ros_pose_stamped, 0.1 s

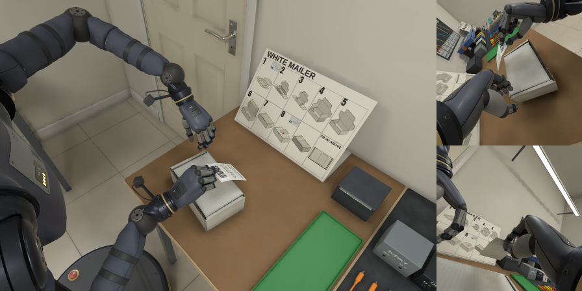R 485 -104 964, 93 3 -35, 36 -12 93, 0, tips 15 39 123, 17 49 125, 6 45 63, -10 43 56, -22 42 51. L 517 58 917, 1 -3 -100, -18 98 -3, 30, tips 15 -24 125, 21 -69 125, 4 -70 125, -12 -70 122, -27 -72 109. Base. Camera 245 -478 1569, 37 55 -75, 84 -55 1
right_pose: {position: {x: 0.4854, y: -0.1036, z: 0.9639}, orientation: {x: 0.610, y: 0.552, z: 0.435, w: 0.366}}
right_gripper: {position: 0.0000}
right_thumb: {thumb_x: 0.0153, thumb_y: 0.0388, thumb_z: 0.1234}
right_index: {index_x: 0.0175, index_y: 0.0491, index_z: 0.1249}
right_middle: {middle_x: 0.0061, middle_y: 0.0445, middle_z: 0.0626}
right_ring: {ring_x: -0.0102, ring_y: 0.0428, ring_z: 0.0557}
right_little: {little_x: -0.0221, little_y: 0.0420, little_z: 0.0510}
left_pose: {position: {x: 0.5172, y: 0.0577, z: 0.9171}, orientation: {x: -0.091, y: 0.996, z: -0.014, w: 0.001}}
left_gripper: {position: 0.0304}
left_thumb: {thumb_x: 0.0152, thumb_y: -0.0241, thumb_z: 0.1247}
left_index: {index_x: 0.0211, index_y: -0.0693, index_z: 0.1252}
left_middle: {middle_x: 0.0042, middle_y: -0.0697, middle_z: 0.1252}
left_ring: {ring_x: -0.0124, ring_y: -0.0701, ring_z: 0.1219}
left_little: {little_x: -0.0273, little_y: -0.0723, little_z: 0.1093}
base: {forward: 0.0000, left: 0.0000, turn_left: 0.000}

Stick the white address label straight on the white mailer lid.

right_pose: {position: {x: 0.4587, y: -0.0717, z: 0.9659}, orientation: {x: 0.616, y: 0.542, z: 0.438, w: 0.368}}
right_thumb: {thumb_x: 0.0171, thumb_y: 0.0488, thumb_z: 0.1198}
right_index: {index_x: 0.0189, index_y: 0.0393, index_z: 0.1209}
right_middle: {middle_x: 0.0061, middle_y: 0.0445, middle_z: 0.0625}
right_ring: {ring_x: -0.0106, ring_y: 0.0422, ring_z: 0.0561}
right_little: {little_x: -0.0217, little_y: 0.0421, little_z: 0.0512}
left_pose: {position: {x: 0.5172, y: 0.0578, z: 0.9171}, orientation: {x: -0.092, y: 0.996, z: -0.014, w: 0.001}}
left_gripper: {position: 0.0302}
left_thumb: {thumb_x: 0.0153, thumb_y: -0.0241, thumb_z: 0.1247}
left_index: {index_x: 0.0211, index_y: -0.0686, index_z: 0.1251}
left_middle: {middle_x: 0.0042, middle_y: -0.0697, middle_z: 0.1253}
left_ring: {ring_x: -0.0124, ring_y: -0.0707, ring_z: 0.1219}
left_little: {little_x: -0.0274, little_y: -0.0723, little_z: 0.1093}
